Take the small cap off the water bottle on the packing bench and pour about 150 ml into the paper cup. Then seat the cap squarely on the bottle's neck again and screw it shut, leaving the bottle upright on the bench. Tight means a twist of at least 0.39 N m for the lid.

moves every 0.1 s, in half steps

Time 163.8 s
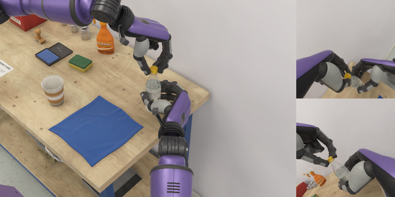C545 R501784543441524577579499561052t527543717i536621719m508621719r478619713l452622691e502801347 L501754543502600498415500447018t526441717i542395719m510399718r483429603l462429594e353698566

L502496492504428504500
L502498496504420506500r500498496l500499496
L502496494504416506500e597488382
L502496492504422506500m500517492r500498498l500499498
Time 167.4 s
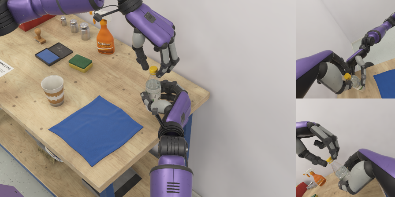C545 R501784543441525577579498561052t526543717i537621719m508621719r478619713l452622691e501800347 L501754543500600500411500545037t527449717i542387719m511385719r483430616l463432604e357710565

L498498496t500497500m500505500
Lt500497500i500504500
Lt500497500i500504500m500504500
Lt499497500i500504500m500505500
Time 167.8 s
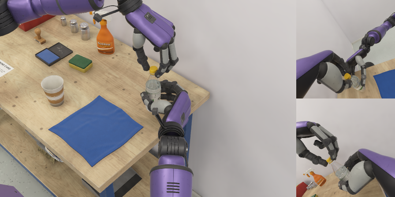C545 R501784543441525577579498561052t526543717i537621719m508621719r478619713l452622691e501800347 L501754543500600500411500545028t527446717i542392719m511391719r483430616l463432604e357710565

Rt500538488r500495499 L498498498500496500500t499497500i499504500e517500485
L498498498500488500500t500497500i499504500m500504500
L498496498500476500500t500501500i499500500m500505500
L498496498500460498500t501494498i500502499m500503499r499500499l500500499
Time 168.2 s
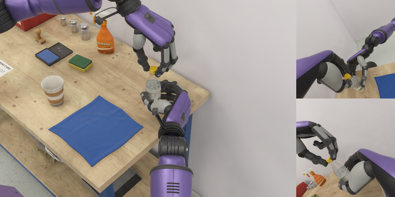C545 R501784543441525577579498561052t526543717i537621719m508621719r478619713l452622691e501801347 L502754543500600499405500532024t526445718i541394719m511395720r483430616l463432604e355708566

L496496496502448498500t503477494i499509497m499509496r499499496l500499496
L496496494502444498500t504462487i497518494m499515492r500500495l501499495e492474502
L498496494500444500500t505459485i496520493m499518491r500500495
L498496494500444500500t505460485i496522493m499519492r500500495l501499496e521486481
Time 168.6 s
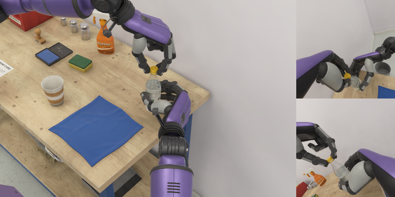C545 R501784543441524577579498561052t527543717i537621719m508621719r478619713l452622691e501800347 L501754543500600499401500488018t526440717i541394719m511397718r483430611l463431599e349700569

L498496496502440502500i496522492r500499495l501499496
L500496494502436502500m499518492r500499495l501499496
L500496492502436502500r500499495l501499496
L500496494504430504500r500499495l500499496
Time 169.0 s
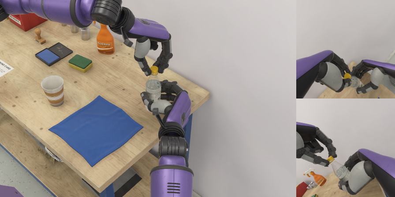C545 R501784543441524577579498561052t527543717i537621719m508621719r478619713l452622691e502801347 L501754543502600498420501441018t526441717i541395719m510397718r483429604l463429594e353694564

L500496496504422506500e585478407
L502496494502418506500r499499496l500499496
L502494492504422506500e599494378
L500494494504434508500r499498497l500499497e589502378
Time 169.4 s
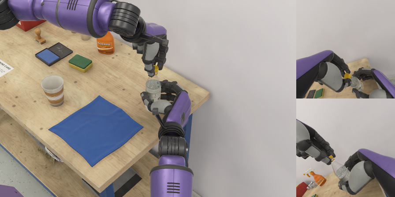C545 R501784543441524577579498561052t527543717i537621719m508621719r478619713l452622691e501800347 L502753543502600498469499405018t526441717i541395719m510397718r483428600l462428590e368689546

L500492494504452506500
L498490494506470504500
L496492496506484504500r500497499
L496494496
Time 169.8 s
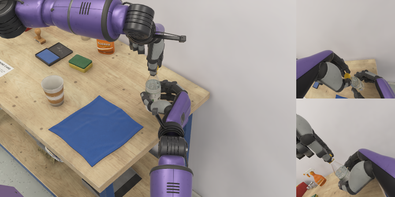C545 R501784543441524577579498561052t527543717i537621719m508621719r478619713l452622691e501801347 L502751542501600499490500401018t526441717i541395719m510398718r483426598l462427589e377688533

L498498496502500502500
hold
hold
hold
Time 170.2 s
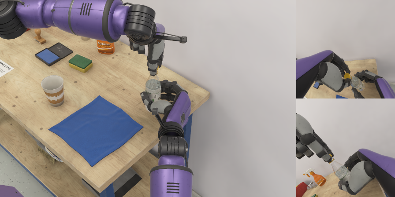C545 R501784543441524577579498561052t527543717i537621719m508621719r478619713l452622691e501801347 L502751542500600500489500401018t526441717i541395719m510398718r483425598l462427589e377688532

hold
hold
L494484498
L490470501500502500500
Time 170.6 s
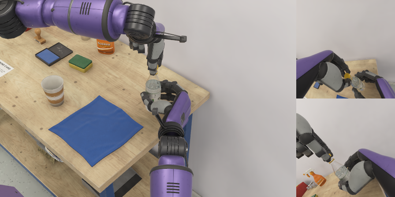C545 R502784543441524577579498561052t527543717i537621719m508621719r478619713l452622691e501801347 L502749543500600500489500401018t526441717i541395719m510398718r483425598l462427589e377687532

L478450507500504500500
L467438514498508500500
L449428525498512500500e462472542
R496496498 L434430534498516500500e446470561
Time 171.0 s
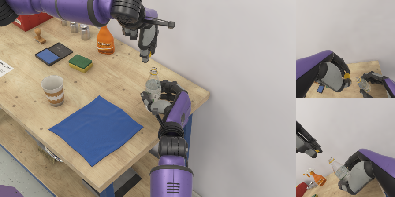C545 R501784543441524577579498561052t527543717i537621719m508621719r478619713l452622691e501801347 L494736547501600502482502402018t526441717i541395719m510398718r483425598l462427589e370680539

R492488496496498496500 L420440539496518500500e434478576
R484482493492498492500 L410452543496518502500
R471472490487496489500 L411464545496516504500
R457466487483492483500 L416474541494514506500
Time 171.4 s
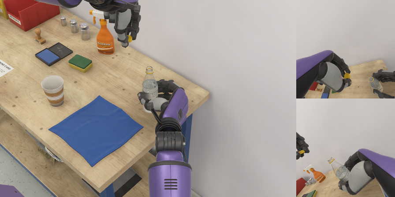C545 R497782541442534574578498562052t526543717i537621719m508621719r478619713l452622691e503798348 L475727557503600502469503405018t526441717i541395719m510398718r483425598l462427589e349674559

R441464486479490479500 L436484530494512506500e454508543
R427470486476488475500 L455492523496508506500
R411478487476488475500 L475496510
R403480490477486477500
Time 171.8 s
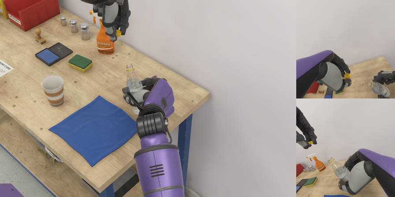C545 R482779537446556563574497567052t526543717i537621719m508621719r478619713l452621691e509790354 L467725561502600500463501407018t526441717i541395719m510398718r483425598l462427589e338674567

R393486492477484477500 L498500498
R389488495477484477500t501538489
R388490497477486477500e510458598
R386492497477486479500e506454606 Li496522492m500516493
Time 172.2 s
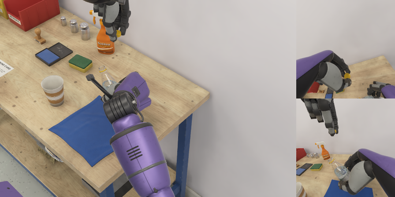C545 R460779535453574549569497572052t526543717i537621719m508621719r478619713l452621691e512782370 L467725561500600500464500407018t526441717i541395719m510398718r483425598l462427589e339673567

R386494499475484479500
R388496501475484477500 L498498496
R392494504475484477500
R398496504473484478500
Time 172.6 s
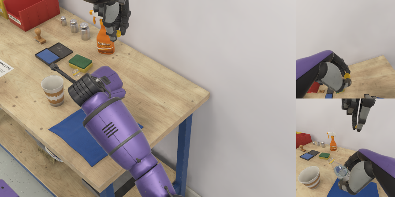C545 R438781534463588531563500577052t526543717i537621719m508621719r478619713l452621691e510773395 L467725561500600500464500407018t526441717i541395719m511397719r483425598l462427589e339673566

R410496505472486476500
R424496507472486476500
R442496505475486479500
R460494506481488483500
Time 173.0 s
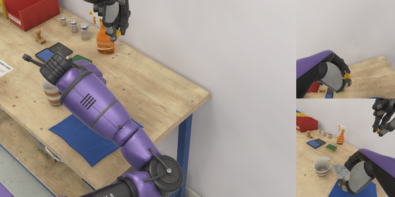C545 R424782535477597510557505582052t526543717i537621719m508621719r478619713l452621691e502760420 L467725561500600500464500407018t526441717i541395719m511397719r483425598l462427589e339673566

R478494503487492487500e484466539
R488494501492496492500e491480521
R494494500498498498500e498496504
Rt504543488i499478495m500485496r501493498l500497500
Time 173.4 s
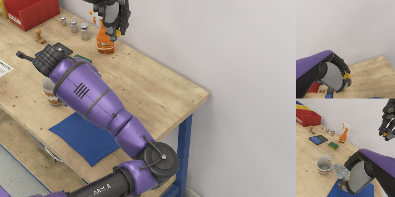C545 R422782535482598504555507583052t526543717i537621719m508621719r478619713l452621691e499753428 L467725561500600500464500407018t526441717i541395719m511397719r483425598l462427589e339673566

hold
hold
Rt502543487i499476494m500483495l500498500
hold
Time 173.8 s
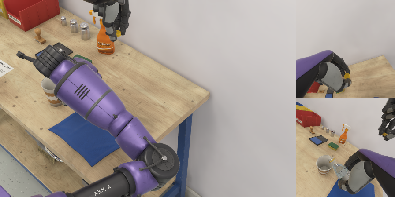C545 R423782535481598505555507583052t529544717i537622719m507621720r478618713l452618691e500754427 L467725561500600500464500407018t526441717i541395719m511397719r483425598l462427589e339673566

L498498496
L498498494
hold
R498496496500500498500 L498498496
